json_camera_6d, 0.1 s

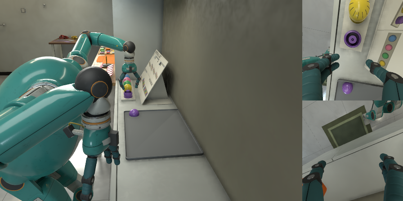R -119 185 528, -2 92 38, 23 -37 90, 126, tips 0 -75 146, 12 74 147, -12 74 147. L -130 -87 1353, -2 92 39, 96 -9 27, 64, tips 0 41 146, 12 -40 147, -12 -40 147. Base. Camera 543, 2 -92 -38
{"right": {"position": [-0.119, 0.185, 0.528], "rotation": [-0.974, -0.107, 0.202, 0.227, -0.367, 0.902], "gripper": 0.126, "thumb": [0.000, -0.075, 0.146], "index": [0.012, 0.074, 0.147], "middle": [-0.012, 0.074, 0.147]}, "left": {"position": [-0.130, -0.087, 1.353], "rotation": [-0.280, -0.378, 0.882, 0.960, -0.092, 0.265], "gripper": 0.064, "thumb": [0.000, 0.041, 0.146], "index": [0.012, -0.040, 0.147], "middle": [-0.012, -0.040, 0.147]}, "base": [0.000, 0.000, 0.000]}

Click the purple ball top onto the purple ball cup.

{"right": {"position": [-0.119, 0.185, 0.528], "rotation": [-0.974, -0.107, 0.201, 0.227, -0.367, 0.902], "gripper": 0.126, "thumb": [0.000, -0.075, 0.146], "index": [0.012, 0.074, 0.147], "middle": [-0.012, 0.074, 0.147]}, "left": {"position": [-0.121, -0.067, 1.304], "rotation": [-0.255, -0.378, 0.890, 0.967, -0.079, 0.243], "gripper": 0.064, "thumb": [0.000, 0.042, 0.146], "index": [0.012, -0.041, 0.147], "middle": [-0.012, -0.041, 0.147]}, "base": [0.000, 0.000, 0.000]}
